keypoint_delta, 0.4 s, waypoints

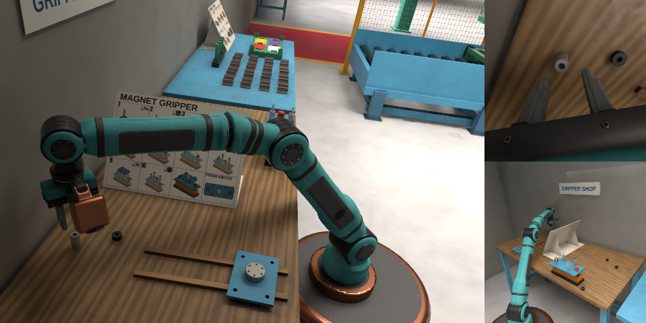R -336 653 734, 0 100 1, 78 -1 62, 42. Base. Camera 745, 6 52 85, 99 -11 0

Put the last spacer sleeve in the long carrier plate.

R494571502500500500500500500 B500500500
